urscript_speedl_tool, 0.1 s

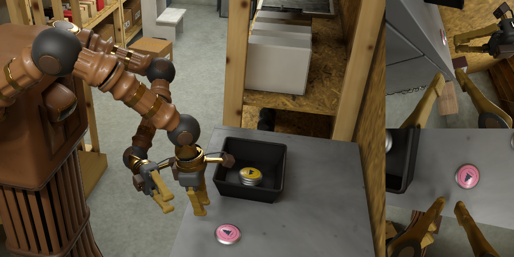R 25 715 754, 20 98 -5, -24 0 -97, 22. L -61 757 809, 48 0 -88, 0 -100 0, 24. Camera 1665, 0 55 84, 100 -1 0

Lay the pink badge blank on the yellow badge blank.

speedl(in_tool([0.103, 0.040, 0.025, 0.00, 0.00, 0.00]), a=5) # right
rq_move(200) # right
speedl(in_tool([0.000, 0.000, 0.000, 0.00, 0.00, 0.00]), a=5) # left
rq_move(194) # left
